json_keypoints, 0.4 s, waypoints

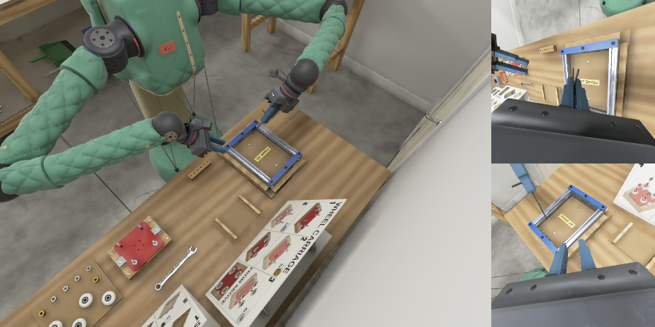R 615 -207 168, 41 58 -70, 81 -58 0, 22. L 652 -26 177, -24 -53 -81, 30 76 -58, 2. Base. Camera 1018 -549 974, -32 37 -87, 74 67 2
{"right": {"points": [565.6, -276.3, 251.9, 598.1, -194.6, 167.6, 632.3, -219.2, 167.5]}, "left": {"points": [680.6, 37.8, 274.4, 655.0, -17.2, 170.3, 648.3, -34.1, 183.3]}, "base": [0.0, 0.0, 0.000]}

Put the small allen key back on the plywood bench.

{"right": {"points": [533.4, -193.4, 249.8, 566.0, -111.8, 165.3, 600.2, -136.4, 165.3]}, "left": {"points": [662.8, 34.8, 257.4, 617.7, -28.6, 165.4, 609.5, -40.1, 179.6]}, "base": [-0.1, 0.1, 0.000]}
